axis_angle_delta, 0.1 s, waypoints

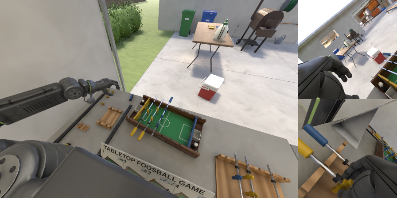R 206 -415 66, 0 0 -100, 1 100 0, 17, tips 12 25 105, 20 54 105, 5 54 106, -8 34 56, -18 33 50. L 432 357 291, 38 -14 -91, -86 32 -41, 35, tips 13 -16 104, 20 -63 106, 5 -63 105, -8 -33 56, -18 -33 50. Base. Camera 124 28 680, 62 24 -75, 36 -93 0

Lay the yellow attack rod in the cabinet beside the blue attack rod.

right position: 0.1 0.0 0.1; gripper: 0.0; thumb: 0.0 0.5 0.0; index: 0.0 -0.6 0.0; middle: 0.0 -0.6 0.0; little: 0.1 0.0 0.0
left position: 0.0 0.1 0.0; rotation: 0.42 0.83 -0.37 0.2; gripper: 3.5; thumb: 0.0 -0.1 0.0; index: 0.0 0.0 0.0; middle: 0.0 0.1 0.0; little: 0.0 0.0 0.0
base: 0.1 0.0 0.0
